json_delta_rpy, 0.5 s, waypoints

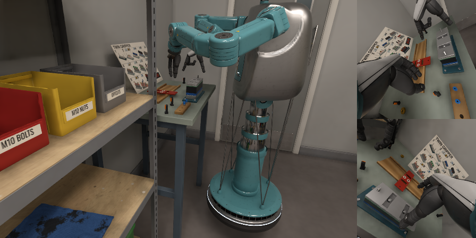R 374 -40 1000, 0 -2 -100, 99 -16 0, 71, tips 15 -12 123, 16 104 124, 6 44 74. L 455 147 1004, 0 2 -100, -42 91 2, 21, tips 15 -29 125, 23 -64 126, 6 -65 126. Base. Camera 294 1220 1210, 11 -92 -37, -99 -13 3

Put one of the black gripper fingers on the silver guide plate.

{"right": {"position": {"x": 8.7, "y": -32.7, "z": 2.3}, "rotation": {"roll": 0.4, "pitch": -0.2, "yaw": 5.9}, "grip": 0.50, "thumb": {"thumb_x": -0.4, "thumb_y": 18.6, "thumb_z": 1.3}, "index": {"index_x": -0.6, "index_y": -12.8, "index_z": 1.2}, "middle": {"middle_x": -0.1, "middle_y": -0.4, "middle_z": 0.7}}, "left": {"thumb": {"thumb_x": 0.2, "thumb_y": 0.3, "thumb_z": 0.0}, "index": {"index_x": 0.0, "index_y": -0.1, "index_z": 0.0}, "middle": {"middle_x": 0.0, "middle_y": -0.1, "middle_z": 0.0}}}
